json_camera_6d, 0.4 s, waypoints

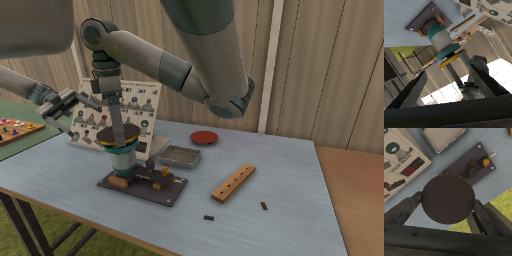R -216 11 597, 1 91 42, 38 39 -84, 124. L -347 -26 651, 83 38 -41, 55 -69 47, 103. Base. Camera 431, -2 -91 -42
{"right": {"position": [-0.216, 0.011, 0.597], "rotation": [0.924, -0.172, 0.342, 0.383, 0.389, -0.838], "gripper": 0.124}, "left": {"position": [-0.347, -0.026, 0.651], "rotation": [0.105, 0.614, 0.782, 0.549, -0.692, 0.469], "gripper": 0.103}, "base": [0.000, 0.000, 0.000]}

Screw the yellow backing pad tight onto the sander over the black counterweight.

{"right": {"position": [-0.215, 0.010, 0.597], "rotation": [0.924, -0.171, 0.341, 0.381, 0.388, -0.839], "gripper": 0.128}, "left": {"position": [-0.347, -0.026, 0.651], "rotation": [0.104, 0.614, 0.783, 0.550, -0.691, 0.469], "gripper": 0.103}, "base": [0.000, 0.000, 0.000]}
